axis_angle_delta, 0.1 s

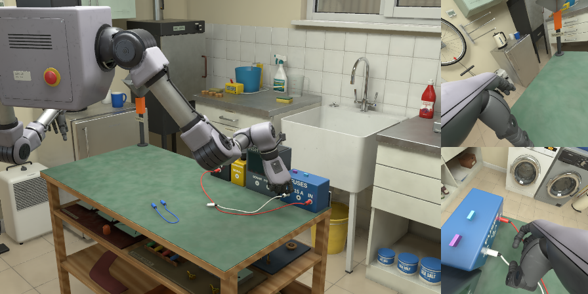R 406 -578 80, 45 16 -88, -57 -70 -42, 14, tips 14 26 108, 23 67 110, 5 44 72, -11 41 64, -27 39 57. L 500 329 188, 11 -13 -99, -83 -56 -2, 96, tips 15 12 123, 26 -105 124, 5 -106 125, -16 -106 122, -40 -102 103. Base. Camera -1112 -762 741, 92 24 -32, 25 -97 0

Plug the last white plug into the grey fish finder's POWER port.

right position: -0.7 1.9 0.3; rotation: -0.16 0.02 0.99 13.4; gripper: 1.4; thumb: 0.1 0.0 0.0; index: 0.0 0.0 0.0; middle: 0.0 0.0 0.2; ring: 0.0 -0.1 0.2; little: 0.0 0.0 0.3
left position: 0.0 0.0 0.0; rotation: 0.94 -0.27 0.23 0.1
base: 0.0 0.0 0.0
